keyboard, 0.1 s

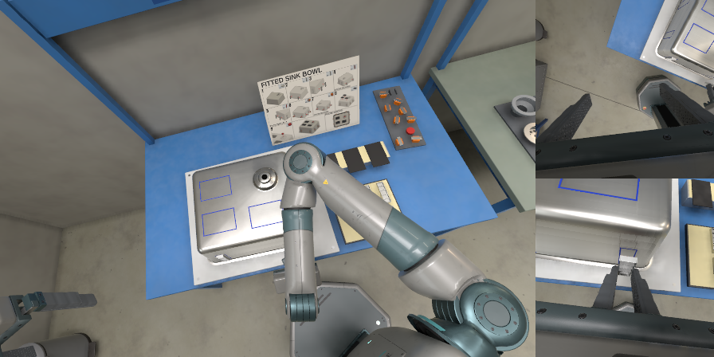R -33 897 96, -9 84 53, 98 0 18, 25. L -483 510 -73, 0 100 0, 74 0 67, 128. Base. Camera 1018, -12 91 39, 99 13 0

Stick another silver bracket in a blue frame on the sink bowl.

R> f10 w5 x10
